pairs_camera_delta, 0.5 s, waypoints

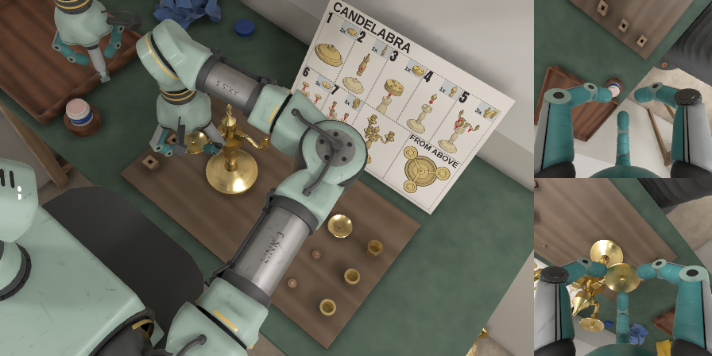R -138 -65 942, 2 50 87, -88 -40 25, 45, tips 0 -32 135, 26 14 132, -26 15 132. L -312 -212 941, -3 47 88, 41 81 -42, 35, tips 0 25 132, 22 -12 132, -22 -12 132. Base. Camera 1011, 3 -47 -88

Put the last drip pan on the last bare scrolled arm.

R: position x=+0 y=+0 z=+0 grip=+16 thumb thumb_x=+0 thumb_y=-7 thumb_z=+6 index index_x=+8 index_y=+4 index_z=+8 middle middle_x=-7 middle_y=+4 middle_z=+8 | L: position x=+0 y=+0 z=+0 grip=-1 thumb thumb_x=+0 thumb_y=+0 thumb_z=-1 index index_x=+0 index_y=+0 index_z=-1 middle middle_x=+0 middle_y=+0 middle_z=+0 | base forward=+0 left=+0 turn_left=+0.0
